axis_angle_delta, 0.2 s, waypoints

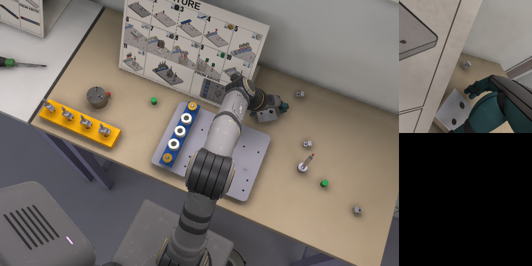R 569 -24 21, 0 -1 -100, 60 -80 0, 78, tips 13 -6 104, 18 85 105, 4 85 105. Base. Camera 9 -63 1126, 34 16 -93, 44 -90 1

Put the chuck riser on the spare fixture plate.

position: 0.0 0.0 -0.7; rotation: -0.71 0.20 0.68 0.1; thumb: 0.0 0.0 0.0; index: 0.0 0.0 0.0; middle: 0.0 0.0 0.0
base: 0.0 0.0 0.0
